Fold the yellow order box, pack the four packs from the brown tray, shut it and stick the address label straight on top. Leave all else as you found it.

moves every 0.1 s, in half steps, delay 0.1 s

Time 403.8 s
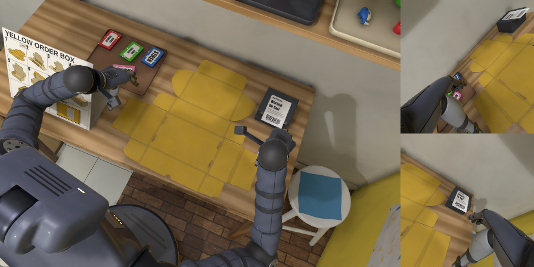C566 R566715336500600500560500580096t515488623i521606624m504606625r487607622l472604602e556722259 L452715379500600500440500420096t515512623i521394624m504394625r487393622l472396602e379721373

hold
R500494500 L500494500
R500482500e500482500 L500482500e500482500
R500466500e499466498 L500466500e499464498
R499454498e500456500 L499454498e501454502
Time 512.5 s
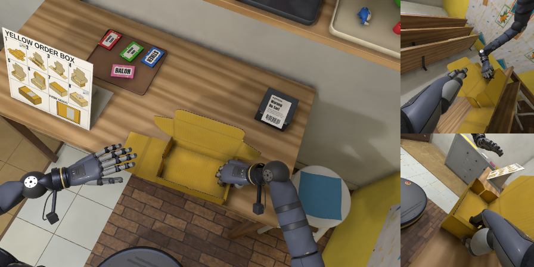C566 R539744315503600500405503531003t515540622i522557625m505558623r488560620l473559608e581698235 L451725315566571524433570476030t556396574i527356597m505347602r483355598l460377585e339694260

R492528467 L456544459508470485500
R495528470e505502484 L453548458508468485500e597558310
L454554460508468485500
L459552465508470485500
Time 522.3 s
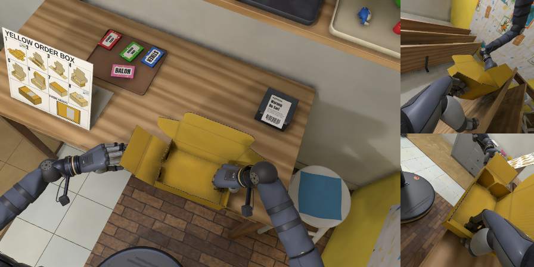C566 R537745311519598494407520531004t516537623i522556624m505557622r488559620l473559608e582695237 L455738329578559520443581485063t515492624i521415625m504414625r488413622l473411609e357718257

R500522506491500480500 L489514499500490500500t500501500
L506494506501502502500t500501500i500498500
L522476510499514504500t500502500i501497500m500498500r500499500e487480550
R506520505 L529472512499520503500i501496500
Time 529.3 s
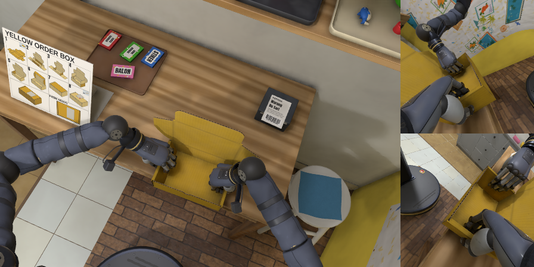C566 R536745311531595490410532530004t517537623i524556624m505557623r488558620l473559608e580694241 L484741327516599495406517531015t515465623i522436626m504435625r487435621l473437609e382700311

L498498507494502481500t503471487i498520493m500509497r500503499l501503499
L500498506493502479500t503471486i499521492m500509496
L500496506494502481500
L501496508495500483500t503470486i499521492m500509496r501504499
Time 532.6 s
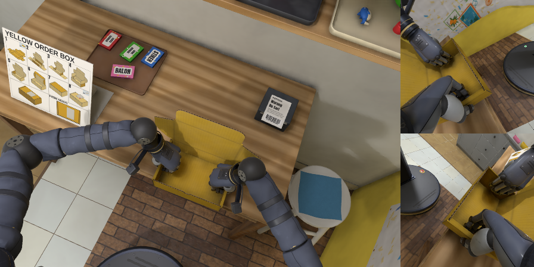C566 R537745310531595491410532530004t517537623i524556624m505557623r488558620l473559608e580694241 L484741328476597509409474533004t516463623i520445623m505444622r488440620l473440608e398692320

R504508499 L500506506
R507508521497500497500i496482492m500494497r500499500 L502504527
R510506545 L506504551
R512508559497502499500 L507506563501502502500t504468483i500516493r500501500
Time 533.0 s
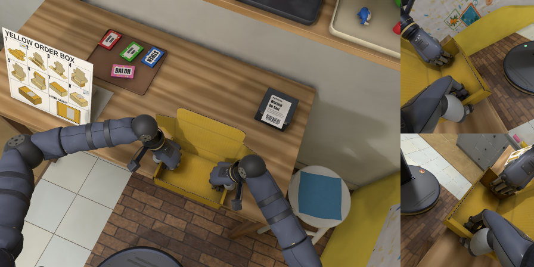C566 R537745313531595490410533530004t518537623i525557624m505557623r488558620l473559608e579694243 L485741331475596509409474533004t516463623i520444624m505443623r488440620l473440608e399692321

R511508560 L506506565
R511508555499500496500 L507506563
R510510551 L506506559
R509510543 L503506549503502501500
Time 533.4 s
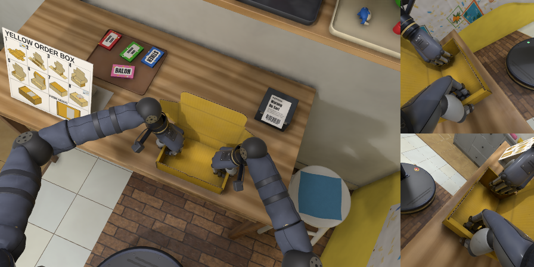C566 R539745326530595489411532531004t518537623i525557624m504557622r488557620l473559608e573693252 L487741345475597509410474534004t516463623i522444624m505443623r488441620l473440608e405690322

R508510531499500498500t501526488i495484493m500495498r500499500 L501508537
R507508517t500509497i498495498m500498499 L501516523
Rt500499500i501501500m500501500r500501500l500501500 L499522511501500504500
Rt501498500i501502500m500502500r500503500l500502500 L497522505
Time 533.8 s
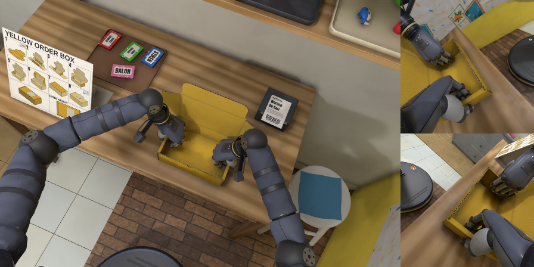C566 R539745331530595489411532531006t517536623i523557624m504557623r488556620l473559608e569692257 L487741351476597509410474535004t517463623i522444624m505443623r488441620l473440608e408689323

R504506501t501497500i502503500m500504500r500505500l500504500
Rt500496500i502504500m500505500r500505500l500505500 L495522506
hold
Rt500498500m500500501
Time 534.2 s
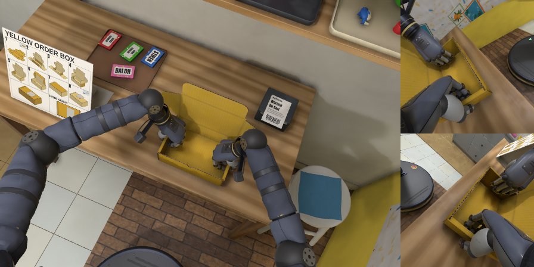C566 R540745331531594489411533531014t518532623i526562624m504562622r488562620l473563608e569692257 L488741351476597510410474535004t517463623i522445623m505443622r488441620l473440608e409689323

Rt499494500i500506500m500503501r500505501l500506501
Rt498492501i499510501m500507502r500508501l499509501
Rt498492501i497508501m500508502
Ri496503501r500505501
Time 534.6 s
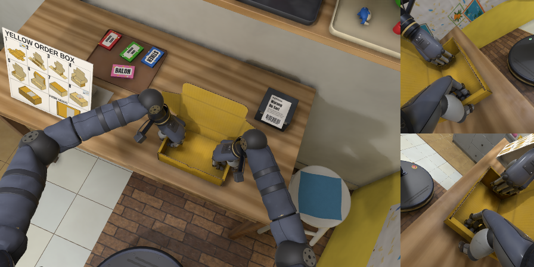C566 R540745331531594489411533531027t517526624i526570625m504567624r488568621l473571609e569692257 L488741351476597510410474535004t517463623i522445623m505443622r488441620l473440608e409689323

R501494504501502502500t499496500i496502500m500505500r500504501l500504500
R502456499507510517500t499497500i498502500m500504500
R505416496512518532500t499497500i499503500m500504500r500503500l500503500
R511398494517526534500e549486451
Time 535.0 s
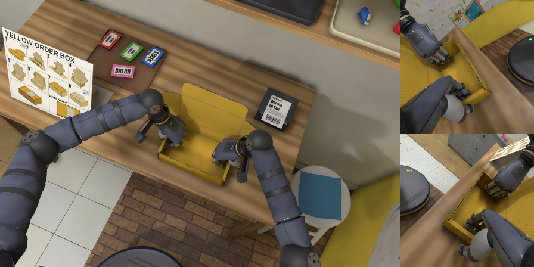C566 R540738330523597491410524537037t516521624i521573625m504573625r488573622l472576609e571691255 L488741351476597510410474535004t517463623i522445623m505443622r488441620l473440608e409689323

R510396497518532532500t500498500r500502500l500502500e547484449
R503404503519538526500i500501500
R497412509520544523500i500501500m500501500r500501500
R493418513519546521500t500499500r500501500
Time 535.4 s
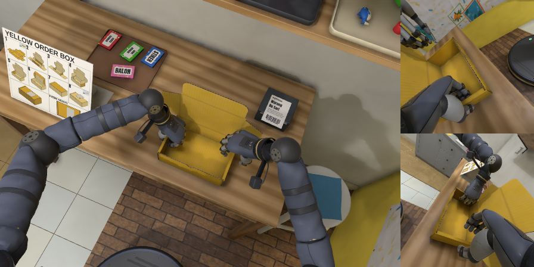C566 R540716330501600504421498561040t515519624i521575625m504575625r488575622l472578609e581688244 L488741351476597510410474535004t517463623i522445623m505443622r488441620l473440608e409689323

R495420512521546521500t500498500i500501500m500502500r500501500l500501500
R495422512521546521500m500501500r500501500
R493424511519546519500i500501500m500501500r500501500l500501500
R487432519515548514500i500501500r500501500l500501500
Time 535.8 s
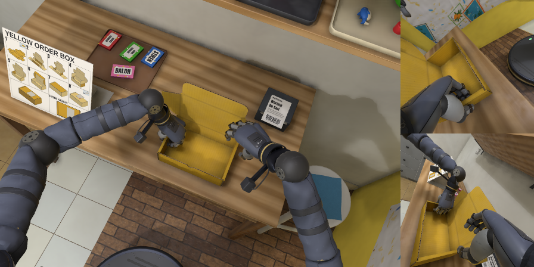C566 R538697332490597522449476582043t515517624i521576625m504576625r488576622l472578609e586687237 L488741351476597510410474535004t517463623i522445623m505443622r488441620l473440608e409689323

R482440529511550509500t500499500i500501500m500501500r500501500l500501500
R475446541508552504500r500501500
R470450549503554501500t500499500i500501500m500501500r500501500l500501500
R465454555500554500500r500501500
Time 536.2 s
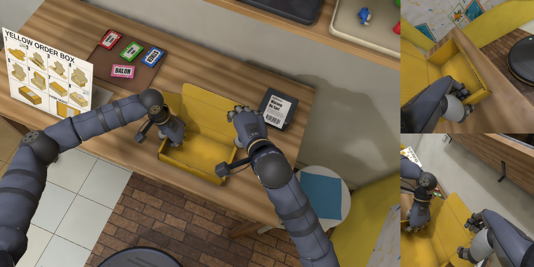C566 R534683338495594533485466593045t515517624i521577625m504577625r488577622l472579609e584685242 L488741351476597510410474535004t517463623i522445623m505443622r488441620l473440608e409689323

R462458560500554500500t500499500i500502500m500501500r500501500l500501500
R465462561499556498500i500501500r500501500
R469470562499552498500
R475490560499536498500
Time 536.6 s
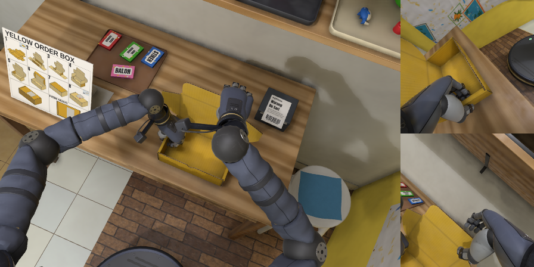C566 R527673350509594533524466591047t515516624i521578625m504578625r488578622l472580609e570678263 L488741351476597510410474535004t517463623i522445623m505443622r488441620l473440608e409689323

R486512555497518499500
R496516535
hold
hold
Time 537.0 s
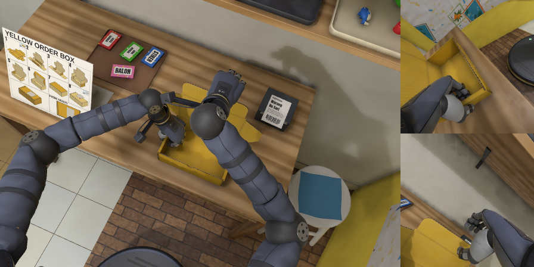C566 R524673359513594531535466588047t515516624i521578625m504578625r488578622l472580609e560674272 L488741351476597510410474535004t517463623i522445623m505443622r488441620l473440608e409689323

hold
R504532507500502500500 Lt503470484i498514494m500503499
R507558510e508528487 Lt502474488i498511496m499502500
R510558512501502502500e510524486 Lt502477490i499510497m499501500r499499501l500499500
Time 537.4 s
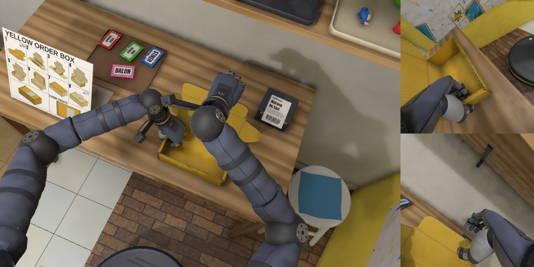C566 R524678359514594531535466587047t515516624i521578625m504578625r488579622l472580609e560675271 L488741351476597510410474535004t517463623i521444623m505443622r488441620l473440608e409689323

R510542512t500504500i500496500m500496500r500496500l500497500 Lt501479491i500509497
R505526509t500505500i500495500m500495500r500495500l500496500 Lt501480492i500508497
R502510506500500500500t500505500r500495500l500496500 Lt501481492m501500500r500501500
R501504504t500504500i500496500m500495500r500495500l500496500 Lt501482493i499507498l499499501
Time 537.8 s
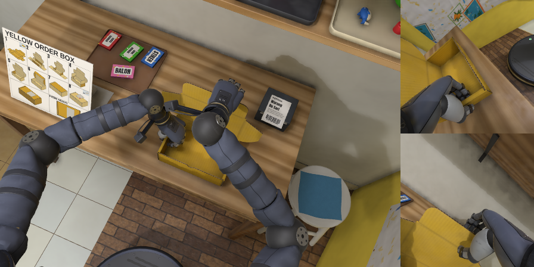C566 R526685360513594532536466587040t515519624i521574625m504574625r488575622l472577609e561680269 L488741351476596510410474535005t517463623i521444623m504443623r487440621l473439608e409689323

Rt500504500i500496500m500495500r500495500l500496500 Lt501483493
Rt500504500i500496500m500495500r500495500l500496500 Li499507498
Rt500504500i500496500m500495500r500495500l500495500 Lt500484494m499501500l500501500
Rt500504500i500496500m500495500r500495500l500495500
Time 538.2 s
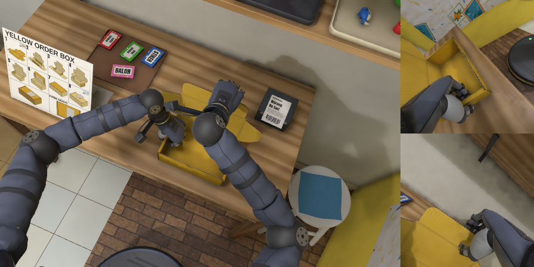C566 R526685360513594532536466587030t515524624i521569625m504568625r488569622l472572609e561680269 L487742351475596510410474535005t517463623i521443624m505442623r488441621l472438609e409689323

Rt500504500i500496500m500495500r500495500l500495500 Lt500485494l500502500
Rt500504500i500496500m500495500r500495500l500495500
Rt500504500i500496500m500495500r500495500l500495500
Rt500504500i500496500m500495500r500495500l500494500
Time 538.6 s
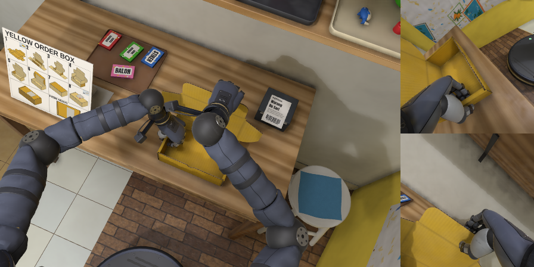C566 R526685360513594532536466587020t515528624i521564625m504562625r488562622l472566609e561680269 L487742351475596510410473535006t517463623i521444624m504442623r488441621l472440609e409689323

Rt500504500i500496500m500495500r500495500l500494500 Lt500485495l500502500
Rt500505500i500496500m500495500r500495500l500494500
Rt499505500i500496500m500495500r500495500l500494500
Rt499505500i500495500m500495500r500495500l500494500
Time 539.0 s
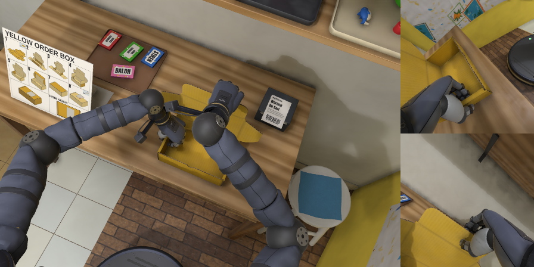C566 R526685360513594532536466587009t516534624i521560625m504556625r488556622l472559610e561680269 L488742351475596510410473535006t517464623i521444624m504442623r488441621l472442609e409689323

Rt500505500i500495500m500495500r500496500l500495500
Rt500500499i500495500l501500499
R499504503502500499500t500500499i500495500
R494506489508500498500t500508498i500499499m500499499l501498499
